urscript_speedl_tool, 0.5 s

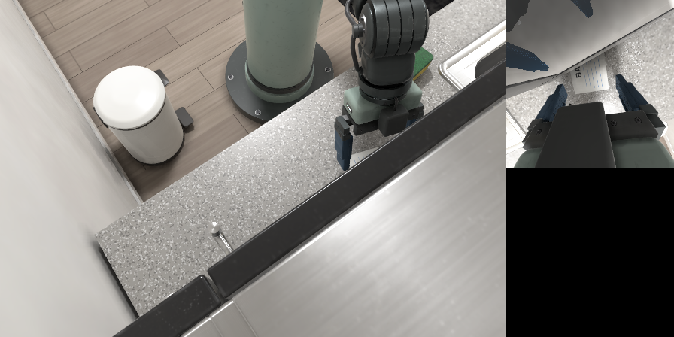R 173 589 252, 10 94 -33, -96 0 -29, 94. Camera 627, -3 93 36, 100 4 0

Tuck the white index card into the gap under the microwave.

speedl(in_tool([-0.070, 0.037, -0.162, 0.00, 0.00, 0.00]), a=5)
rq_move(0)
